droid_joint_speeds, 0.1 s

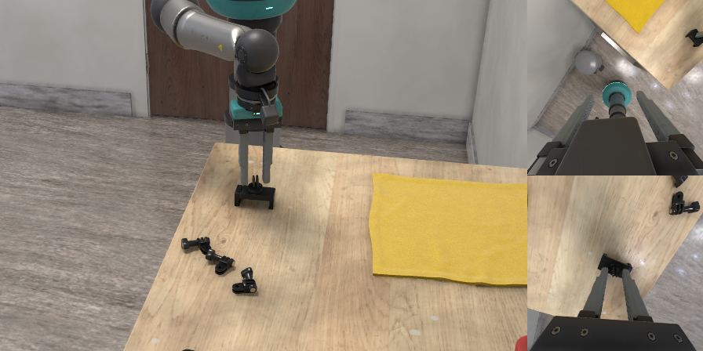R joints 69 42 -56 51 65 -95 -150, 512 -370 935, 0 0 -100, -45 -89 0, 27. L joints 102 11 -69 80 -82 115 -107, 401 -15 1182, 0 0 -100, 0 -100 0, 80. Torso joints 280. Camera 1574 -1158 1665, -70 53 -48, 60 80 2

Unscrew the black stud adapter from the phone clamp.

[-0.02, -0.02, 0.07, -0.01, -0.06, -0.02, 0.69, 0.67, 0.00, 0.00, 0.00, 0.00, 0.00, 0.00, 0.00, 0.00, 0.000]
